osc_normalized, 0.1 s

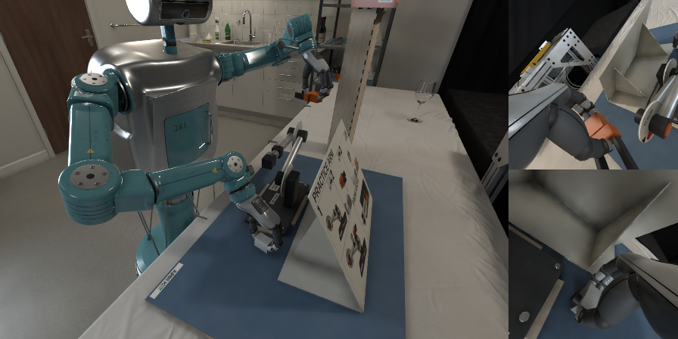R 553 -139 38, 0 0 -100, 100 -5 0, 37, tips 15 19 124, 21 71 126, 4 71 125. L 468 301 313, 0 0 -100, -97 24 0, 45, tips 17 -18 124, 22 -77 125, 5 -78 125. Base. Camera 789 -555 558, -47 71 -53, 83 56 1

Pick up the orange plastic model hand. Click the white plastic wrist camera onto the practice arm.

[0.001, -0.017, 0.008, -0.006, -0.012, 0.046, 0.54, 0.000, 0.000, 0.000, 0.000, 0.000, 0.000, 0.000, 0.000, 0.000, 0.000, 0.000, 0.000, 0.000, 0.000, 0.000, 0.37, 0.000, 0.000, 0.000, 0.000, 0.000, 0.000, 0.000, 0.000, 0.000, 0.000, 0.000, 0.000]
